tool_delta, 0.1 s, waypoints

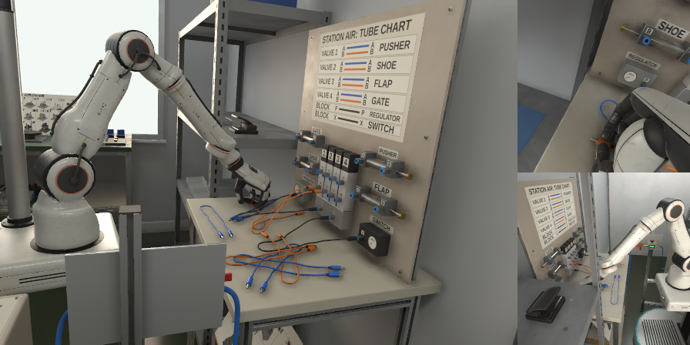R 8 454 1307, -3 97 24, 98 -1 17, 0, tips 24 52 153, 26 78 156, 9 62 101, -14 57 90, -30 56 81. Base. Camera 1311, 2 24 97, 100 -8 0

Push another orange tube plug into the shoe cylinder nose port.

R500498502501500500500t502514494i503488493m500500495r500501495l501501496 B500500500
